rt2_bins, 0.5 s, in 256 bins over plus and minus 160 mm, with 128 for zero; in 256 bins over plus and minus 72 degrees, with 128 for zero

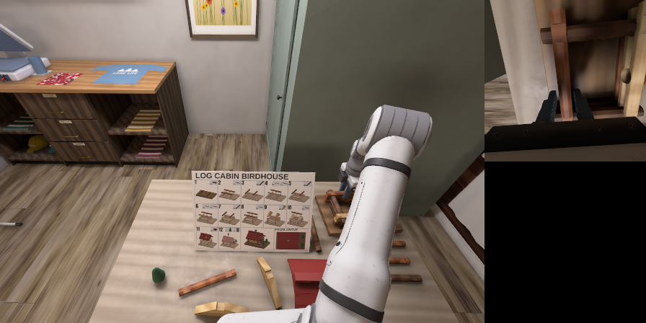R 590 -318 80, 0 0 -100, -100 0 0, 28. Base. Head -4 42. Camera 8 145 793, 75 -5 -66, -6 -100 0

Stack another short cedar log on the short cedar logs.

0 121 126 157 128 128 127 172 128 128 128 128 128
